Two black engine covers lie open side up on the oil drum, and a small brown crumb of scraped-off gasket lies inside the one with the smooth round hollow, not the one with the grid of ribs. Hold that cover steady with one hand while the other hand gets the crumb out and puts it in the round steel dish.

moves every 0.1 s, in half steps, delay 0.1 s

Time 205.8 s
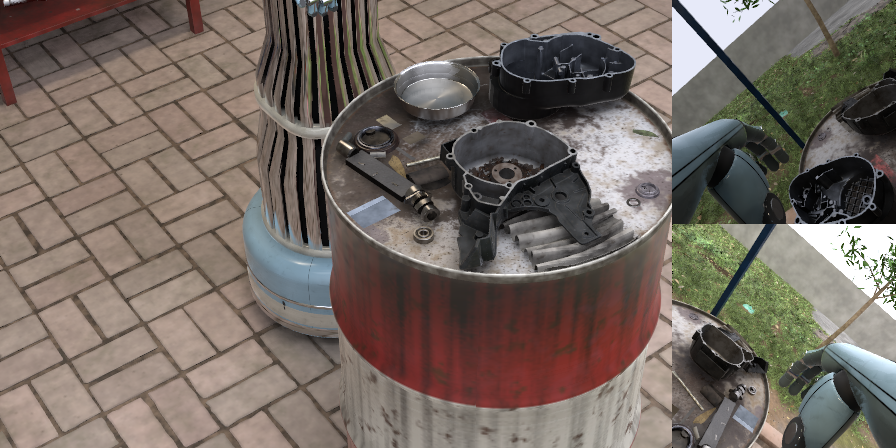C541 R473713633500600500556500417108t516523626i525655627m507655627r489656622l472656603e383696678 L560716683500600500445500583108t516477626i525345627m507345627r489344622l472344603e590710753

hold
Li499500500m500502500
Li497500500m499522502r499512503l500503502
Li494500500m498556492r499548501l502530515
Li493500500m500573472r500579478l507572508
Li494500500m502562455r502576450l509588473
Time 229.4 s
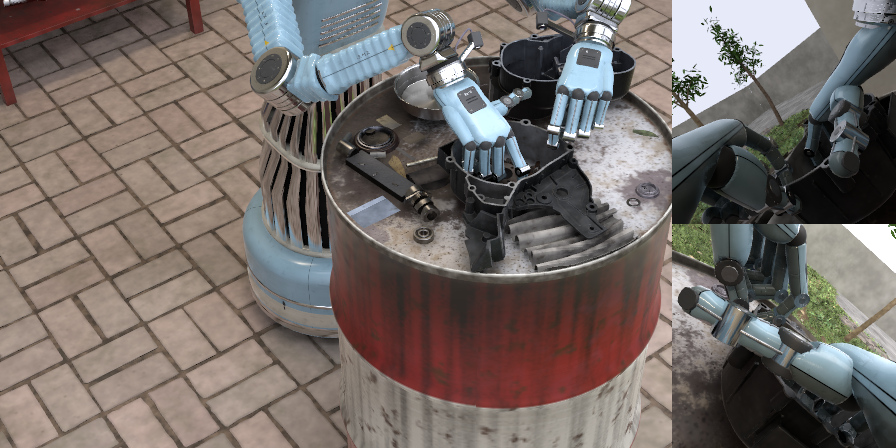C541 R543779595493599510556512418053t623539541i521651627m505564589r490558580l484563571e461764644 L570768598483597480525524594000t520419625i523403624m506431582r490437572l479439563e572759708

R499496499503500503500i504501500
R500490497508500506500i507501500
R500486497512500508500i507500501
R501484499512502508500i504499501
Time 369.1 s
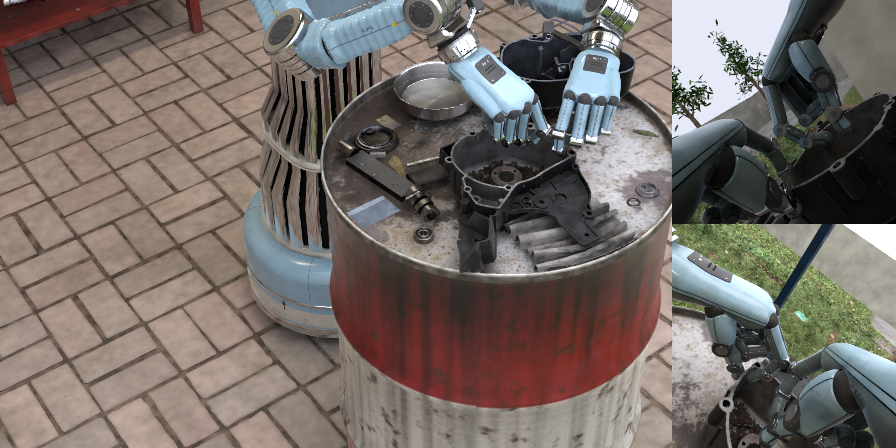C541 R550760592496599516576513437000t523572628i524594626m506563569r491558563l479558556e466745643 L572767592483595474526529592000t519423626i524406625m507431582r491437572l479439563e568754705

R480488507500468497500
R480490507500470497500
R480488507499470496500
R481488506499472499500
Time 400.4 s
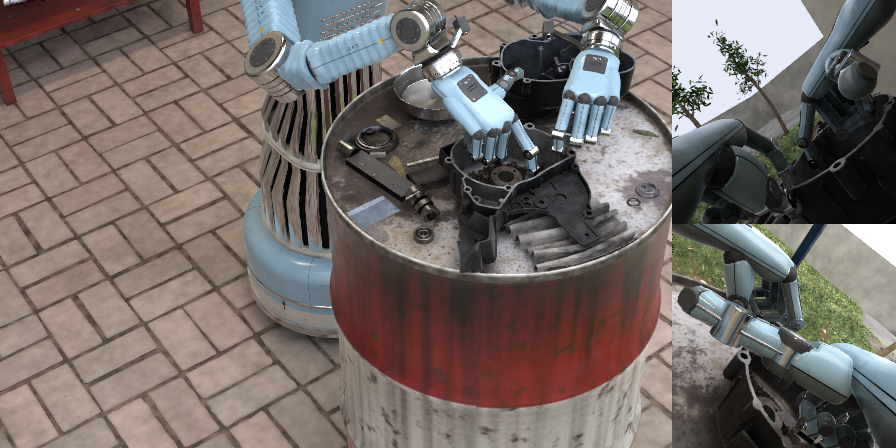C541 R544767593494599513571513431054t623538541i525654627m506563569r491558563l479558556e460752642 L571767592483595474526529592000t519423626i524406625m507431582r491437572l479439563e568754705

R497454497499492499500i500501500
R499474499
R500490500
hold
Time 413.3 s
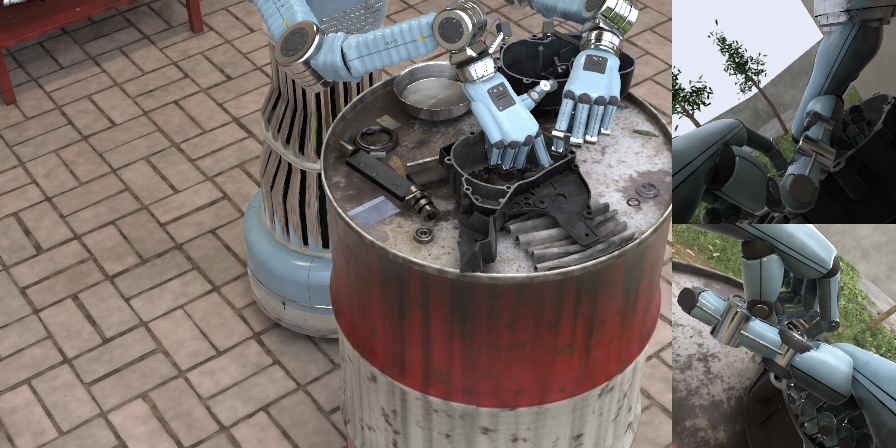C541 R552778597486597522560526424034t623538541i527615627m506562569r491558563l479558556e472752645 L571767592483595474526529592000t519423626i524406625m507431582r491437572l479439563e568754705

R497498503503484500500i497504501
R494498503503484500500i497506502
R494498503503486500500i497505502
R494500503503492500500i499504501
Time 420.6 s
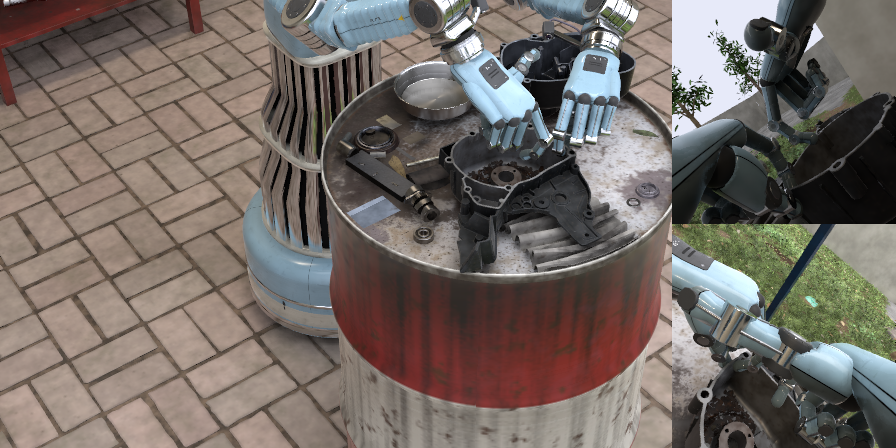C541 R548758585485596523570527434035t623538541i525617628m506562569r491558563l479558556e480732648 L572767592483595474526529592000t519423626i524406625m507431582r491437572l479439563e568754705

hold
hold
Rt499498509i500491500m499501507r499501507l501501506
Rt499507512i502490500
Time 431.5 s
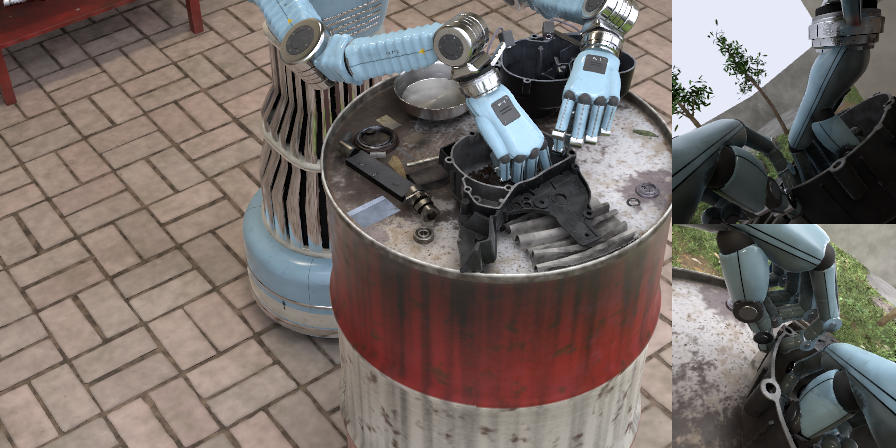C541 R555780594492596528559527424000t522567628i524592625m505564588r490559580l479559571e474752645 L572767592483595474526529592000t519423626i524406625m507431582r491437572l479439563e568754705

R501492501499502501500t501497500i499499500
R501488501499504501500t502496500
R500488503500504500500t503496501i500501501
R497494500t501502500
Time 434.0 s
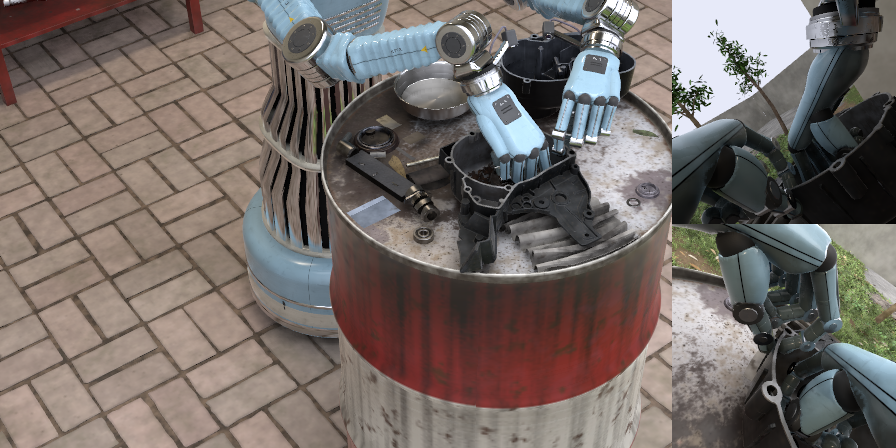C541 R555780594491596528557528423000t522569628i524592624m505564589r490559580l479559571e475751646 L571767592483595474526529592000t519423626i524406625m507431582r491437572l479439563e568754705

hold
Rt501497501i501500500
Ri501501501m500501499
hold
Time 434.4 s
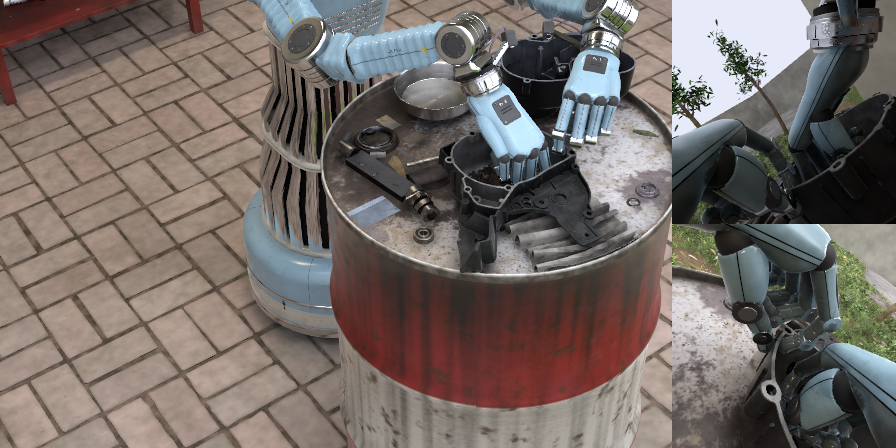C541 R554780594491596528557528423000t522568629i524592624m505564589r490559580l479559571e475751645 L571767592483595474526529592000t519423626i524406625m507431582r491437572l479439563e568754705

Ri500501501
Ri499500500m500500501
Rt500498500
hold
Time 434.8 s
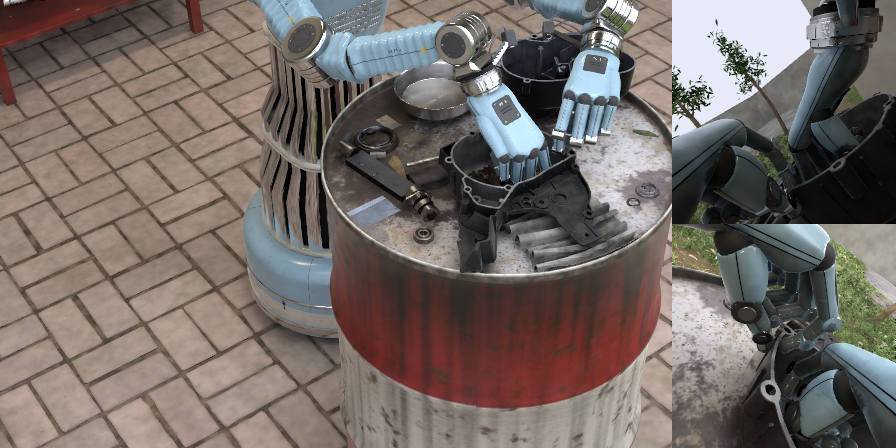C541 R554780594491596528557528423000t522567629i524592625m505565589r490559580l479559571e475751646 L571767592483595474526529592000t519423626i524406625m507431582r491437572l479439563e568754705

hold
Ri500499499
hold
Rt501499501
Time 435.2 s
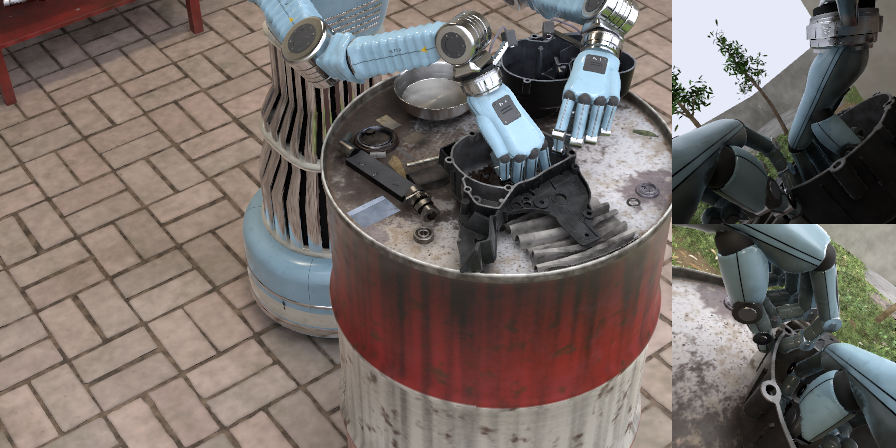C541 R554780594491596528557528423000t522567629i524591624m505565589r490559580l479559571e475751646 L571767592483595474526529592000t519423626i524406625m507431582r491437572l479439563e568754705

hold
Rt502499500i500501500
R501494501i500501501
R500488500499500499500
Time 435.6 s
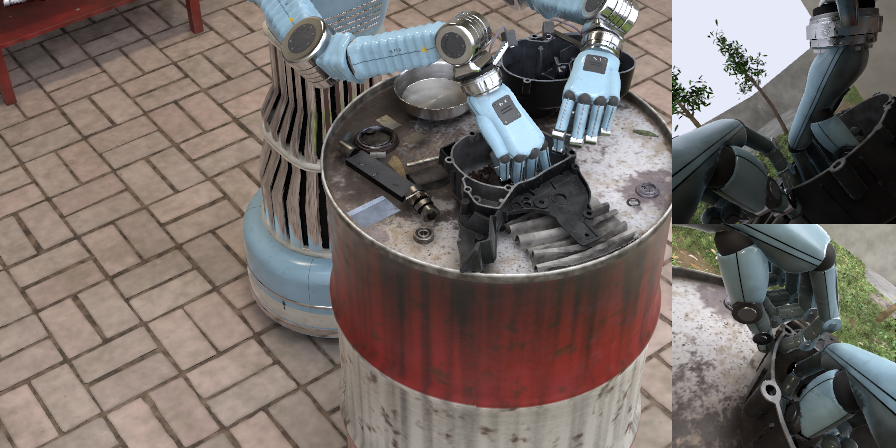C541 R555780594491596528557528423000t522567629i524592624m505565589r490559580l479559571e475751646 L572767592483595474526529592000t519423626i524406625m507431582r491437572l479439563e568754705

Ri501502501
Ri501501501
Rt499500500i501500500
R500498500i500499499
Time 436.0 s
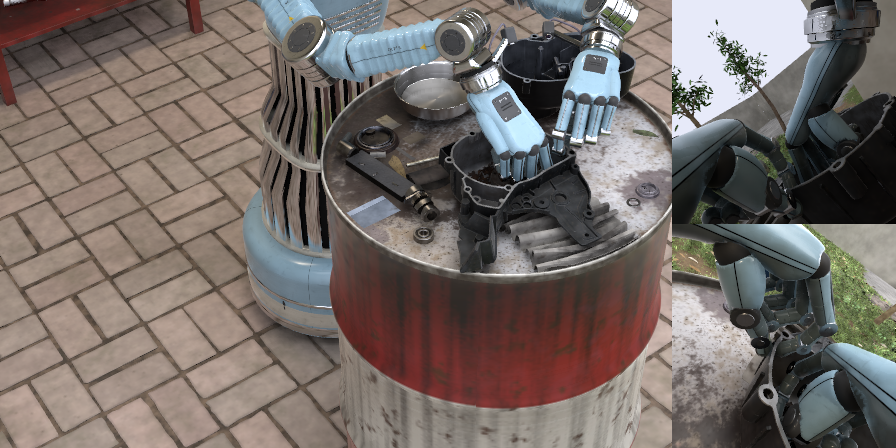C541 R555779594492596528557527423000t523566629i525593625m505565589r490559580l479559571e475751645 L572767592483595474526529592000t519423626i524406625m507431582r491437572l479439563e568754705

Ri499499499
Rt499502499
Rt500505498
Rt500505498
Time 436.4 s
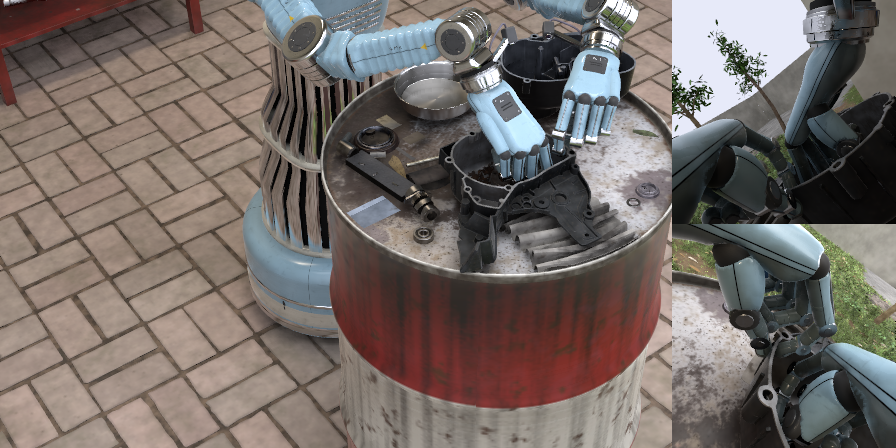C541 R555779594492596528557527423000t522568628i524592624m505565589r490559580l479559571e475750645 L572767592483595474526529592000t519423626i524406625m507431582r491437572l479439563e568754705

Rt501504499
hold
hold
Rt500501500
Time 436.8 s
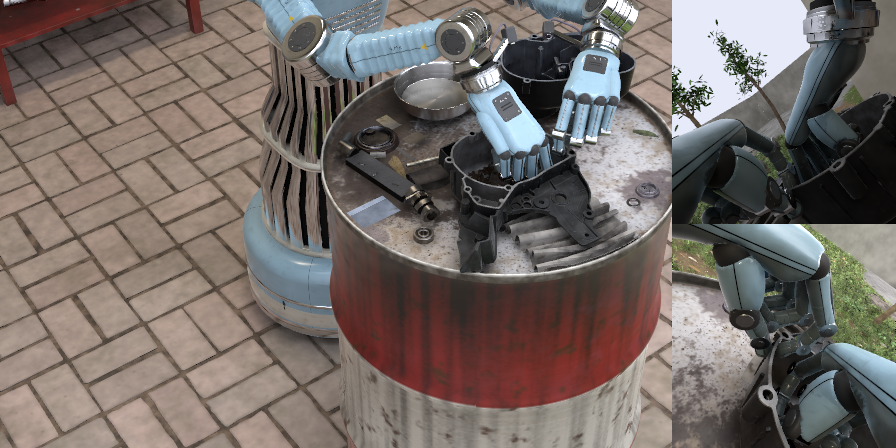C541 R555779594492596528557527423000t523572627i524592624m505565589r490559580l479559571e475750645 L571767592483595474526529592000t519423626i524406625m507431582r491437572l479439563e568754705

hold
hold
hold
R499500501500502500500
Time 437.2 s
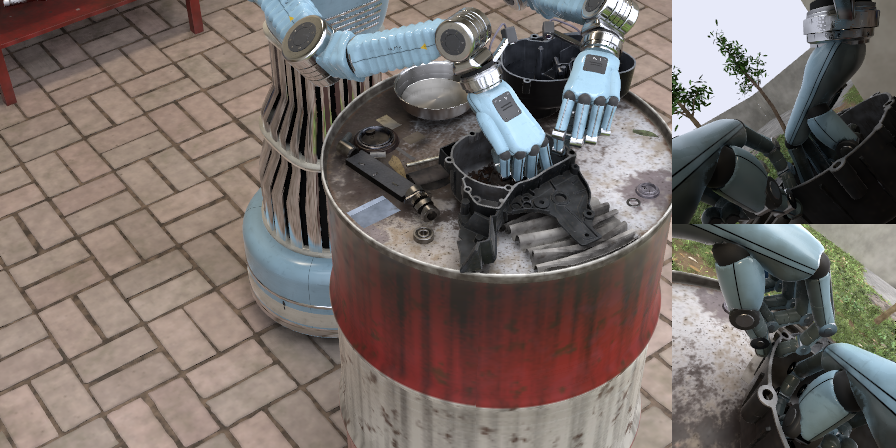C541 R555779594492596528557527422000t523573627i524592624m505565589r490559580l479559571e475750645 L571767592483595474526529592000t519423626i524406625m507431582r491437572l479439563e568754705

R500502503500504500500
R498504504
R498504504499502501500
R499500501
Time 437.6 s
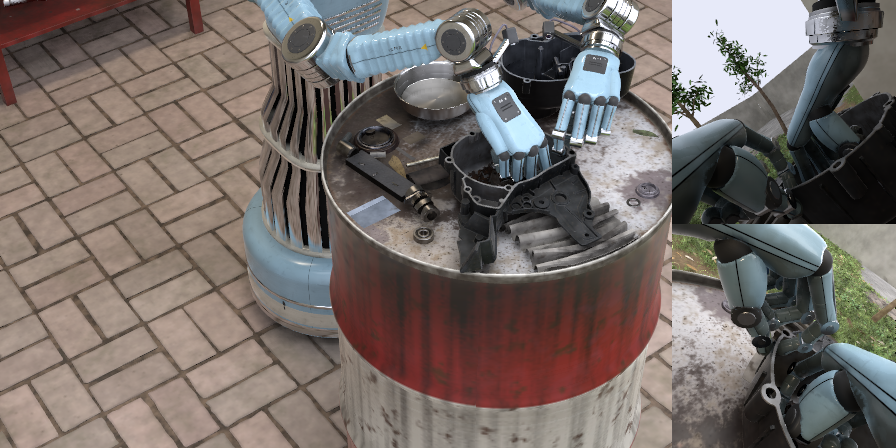C541 R554779594492596528555527421000t523573627i524592624m505565589r490559580l479559571e475751645 L571767592483595474526529592000t519423626i524406625m507431582r491437572l479439563e568754705

R500498500500502500500
hold
hold
R500500503
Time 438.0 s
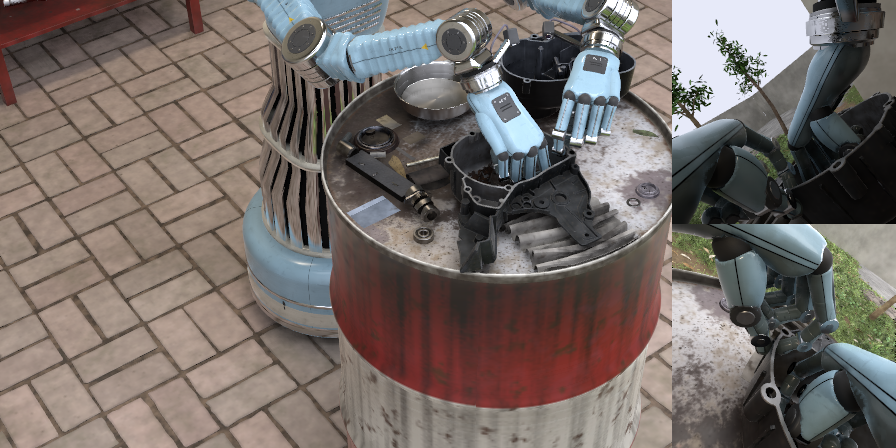C541 R554779594492596528554527421000t523573627i524592624m505565589r490559580l479559571e475751645 L571767592483595474526529592000t519423626i524406625m507431582r491437572l479439563e568754705

hold
R499502501
hold
hold
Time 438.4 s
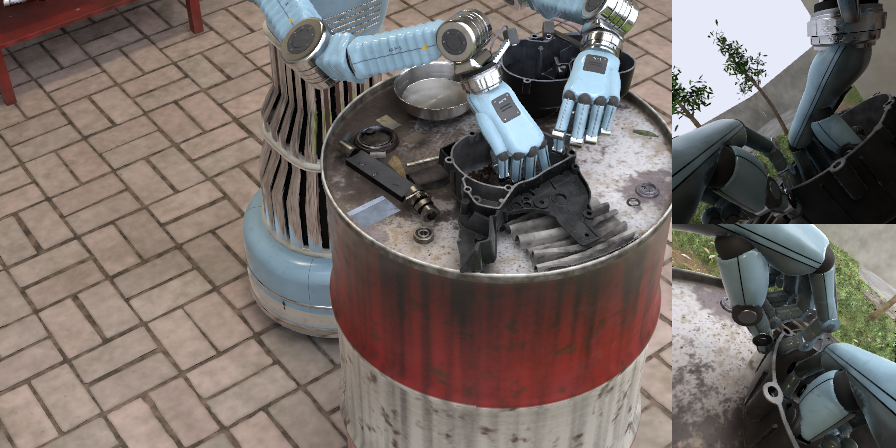C541 R554780594492596528554527421000t523573627i524592624m505565589r490559580l479559571e475752645 L571767592483595474526529592000t519423626i524406625m507431582r491437572l479439563e568754705

R500474497500498500500
R497446494499496499500i500500501
R492426491497490497500
R487426485497486500500
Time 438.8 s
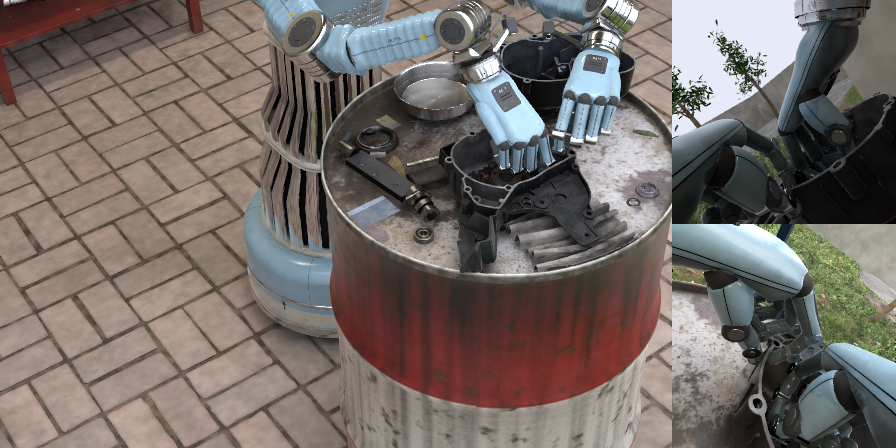C541 R554770593492596527558526423000t523573627i524592625m505565589r490559580l479559571e476746645 L572767592483595474526529592000t519423626i524406625m507431582r491437572l479439563e568754705

R481438476497482503500
R479454471496478504500i500500499
R479470471496480504500
R484480477497486503500
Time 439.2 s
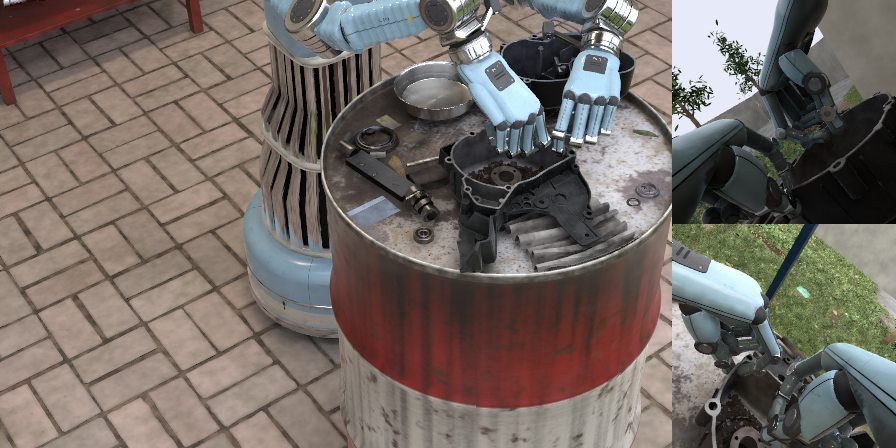C541 R549760587486596523568526432000t523573627i524592624m505565589r490559580l479559571e478735647 L571767592483595474526529592000t519423626i524406625m507431582r491437572l479439563e568754705

R494490487499492501500
hold
hold
R497498500
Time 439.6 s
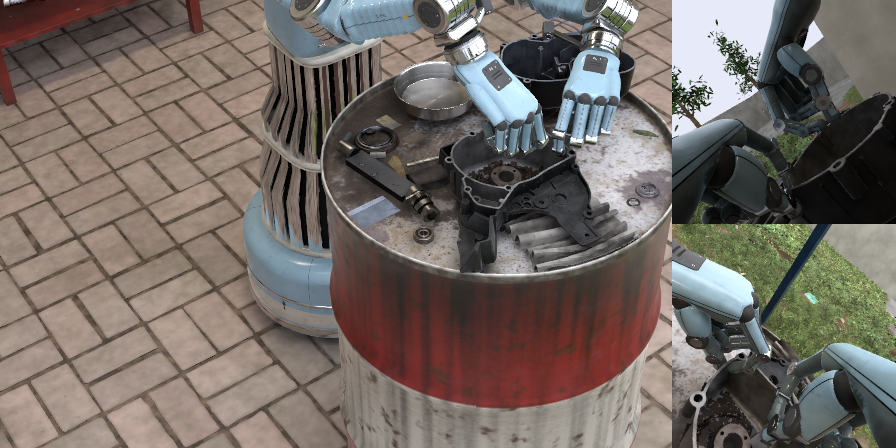C541 R548759585485596522570526434000t523573627i524592624m505565589r490559580l479559571e480733648 L572767592483595474526529592000t519423626i524406625m507431582r491437572l479439563e568754705

R500500503500502500500
R509508516500510497500
R518518529502520493500
R520532531502528493500
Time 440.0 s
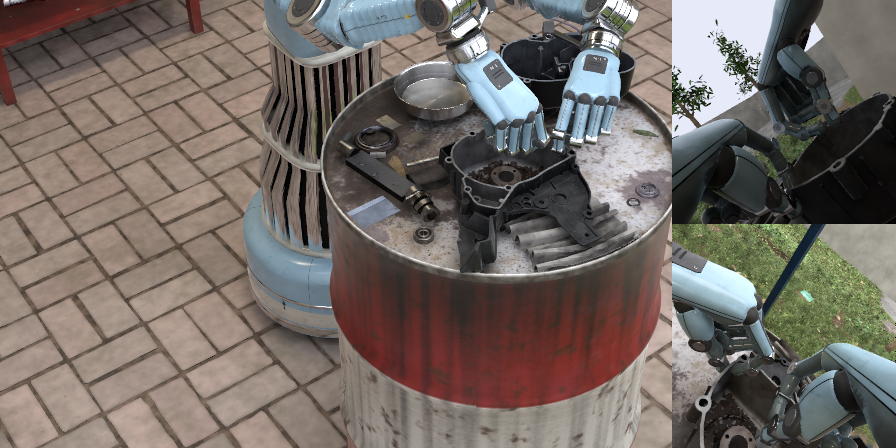C541 R551761589490597524564524427000t523573627i524592624m505565589r490559580l479559571e477738646 L571767592483595474526529592000t519423626i524406625m507431582r491437572l479439563e568754705

R520544528500528494500
R516556521497524497500
R512564513497520500500
R507556507499512501500
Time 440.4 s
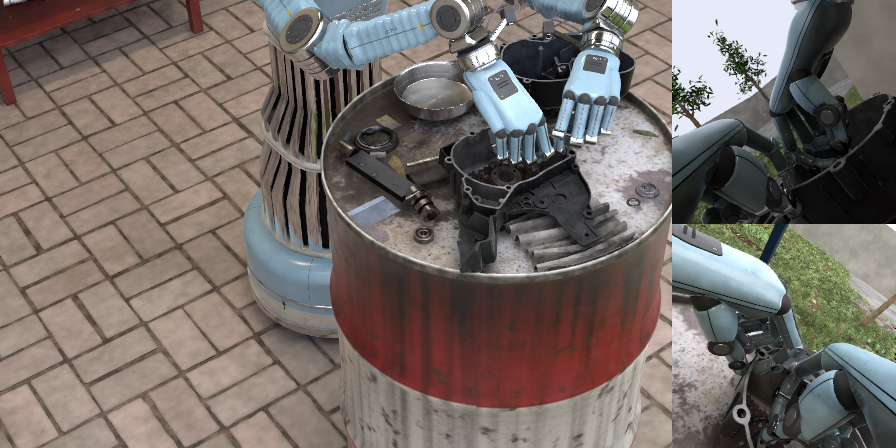C541 R554772592495597523551522417000t523573627i524592624m505565589r490559580l479559571e475749645 L571767592483595474526529592000t519423626i524406625m507431582r491437572l479439563e568754705

R503542506
R501522504e492510500
hold
Ri500500501
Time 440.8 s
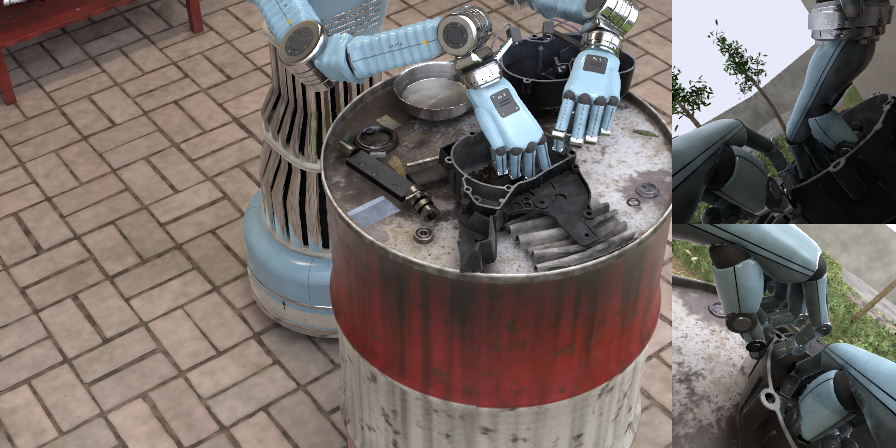C541 R555778593496597523550522416000t523573627i524592624m505565589r490559580l479559571e474752645 L571767592483595474526529592000t519423626i524406625m507431582r491437572l479439563e568754705

Ri501500501
hold
R499502501
hold
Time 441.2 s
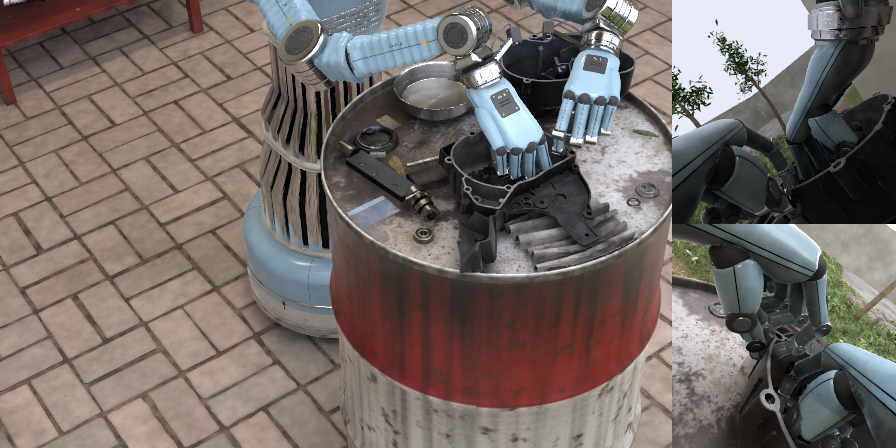C541 R555778593496597523550522416000t523573627i525592625m505565589r490559580l479559571e474752645 L571767592483595474526529592000t519423626i524406625m507431582r491437572l479439563e568754705

R499504501i499500500
hold
R499502501
R499502501
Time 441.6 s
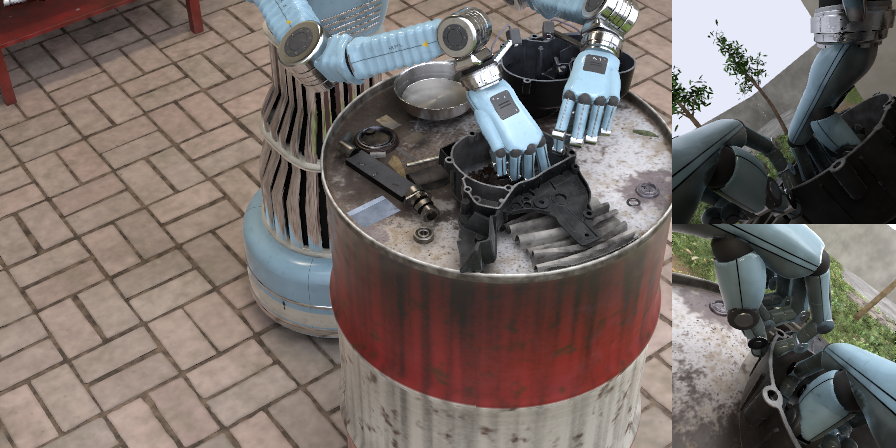C541 R555779593495597523550522416000t523573627i524592625m505565589r490559580l479559571e473753645 L572767592483595474526529592000t519423626i524406625m507431582r491437572l479439563e568754705

hold
hold
hold
R501500501503500500500
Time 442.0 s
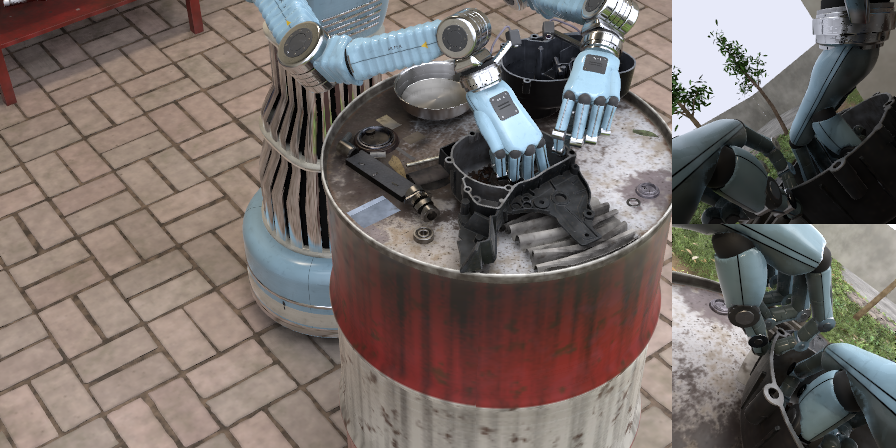C541 R555780593495597523550522416000t523573627i524592625m505565589r490559580l479559571e473753645 L571767592483595474526529592000t519423626i524406625m507431582r491437572l479439563e568754705

R500500503504498502500
R500500503504496502500i500500499
R500500503506496503500
R501500501506496503500
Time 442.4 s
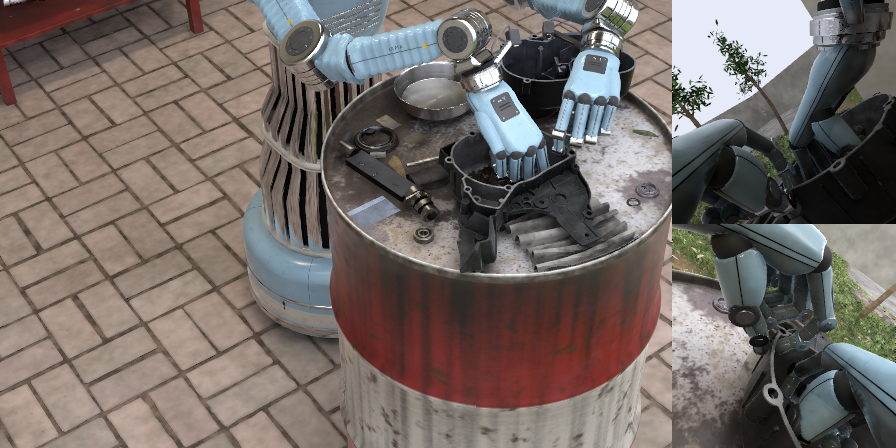C541 R555780594494596527551526418000t523573627i524592624m505565589r490559580l479559571e475752645 L571767592483595474526529592000t519423626i524406625m507431582r491437572l479439563e568754705

R500500500506496503500
R499500501506498503500i500501501
R499502501506498503500i501501501
hold
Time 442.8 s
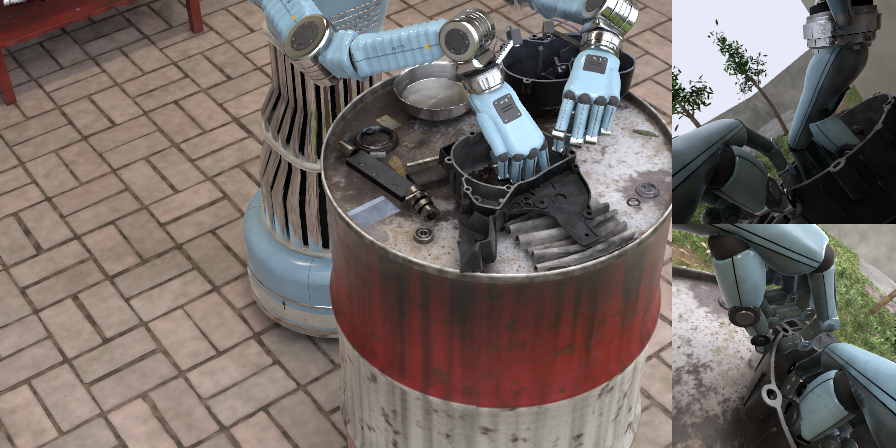C541 R554780594491595530553531421000t523573627i524592625m505565589r490559580l479559571e477750646 L572767592483595474526529592000t519423626i524406625m507431582r491437572l479439563e568754705

R500498500
Rm500499499
Ri499500499
hold
Ri499499499
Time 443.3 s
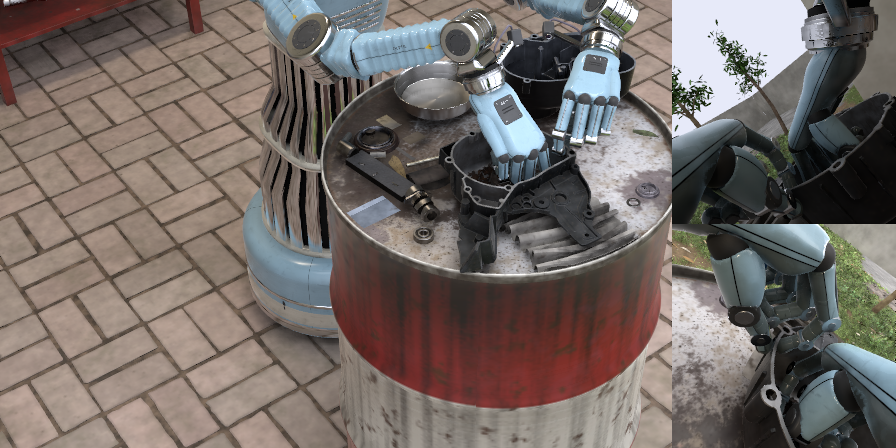C541 R554780594490595531553531421000t523573627i524592624m505564588r490559580l479559571e477750646 L572767592483595474526529592000t519423626i524406625m507431582r491437572l479439563e568754705

R499500501m500501501
Ri500501500
hold
R500500500
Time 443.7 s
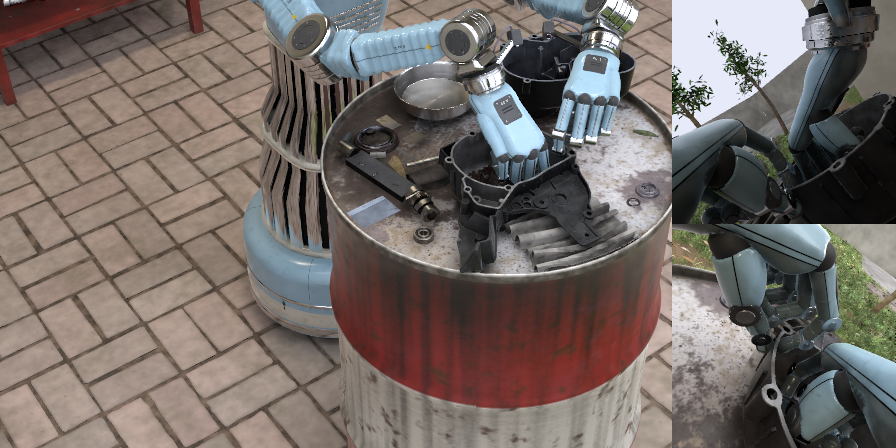C541 R554780594490595531553531421000t523573627i523592624m505565589r490559580l479559571e477750646 L571767592483595474526529592000t519423626i524406625m507431582r491437572l479439563e568754705

Ri501500501
Rt500503500
Ri502500502m500499499
hold
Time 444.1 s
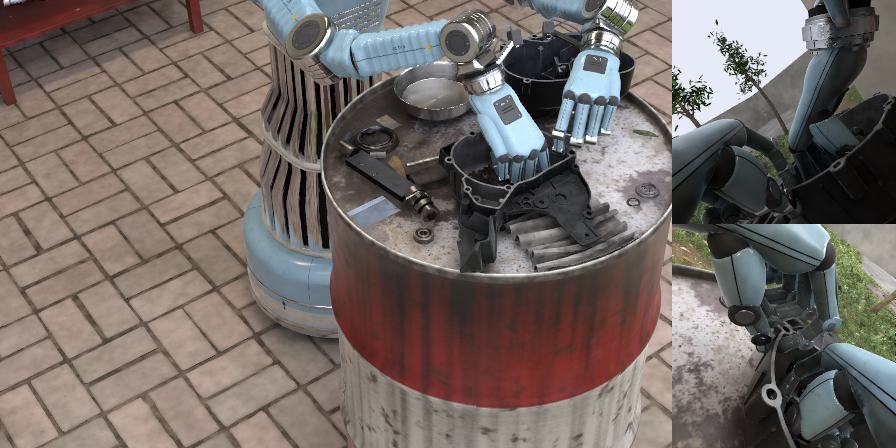C541 R554780594490595531553531421000t523574627i525592625m505564589r490559580l479559571e477750646 L571767592483595474526529592000t519423626i524406625m507431582r491437572l479439563e568754705

Ri500501500
Ri499501499
Ri499501498
Ri499500498m500501501
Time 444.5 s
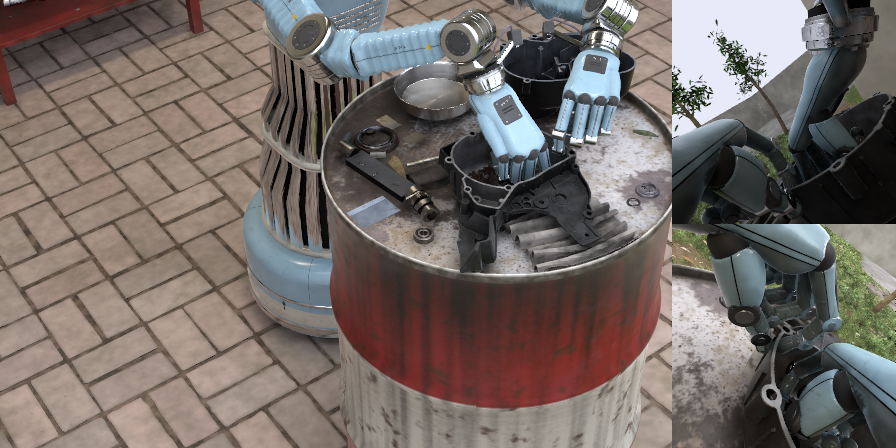C541 R554780594490595531553531421000t523576627i524592624m505564588r490559580l479559571e477750646 L572767592483595474526529592000t519423626i524406625m507431582r491437572l479439563e568754705

Rt500501500i499500498
Rt500502500
Rt500503500i499501501
Ri500502503
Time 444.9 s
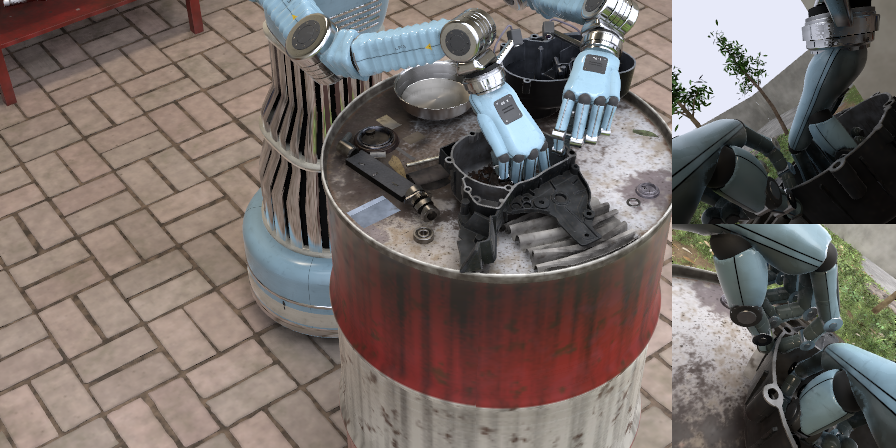C541 R554780594490595530553531421000t523577627i523592623m505565589r490559580l479559571e477750646 L572767592483595474526529592000t519423626i524406625m507431582r491437572l479439563e568754705

Rt500505498i500501503
Rt500505498i501500503
hold
R500498500t501503499i501498500
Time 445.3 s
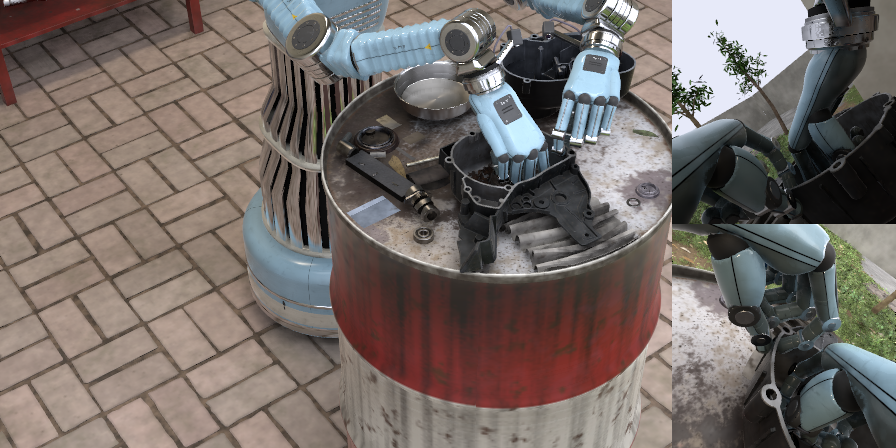C541 R554780594491595530553531421000t523580626i524593627m505565589r490559580l479559571e477750646 L571767592483595474526529592000t519423626i524406625m507431582r491437572l479439563e568754705

R501496501
R500494503i500499498
R499492501
R500500500
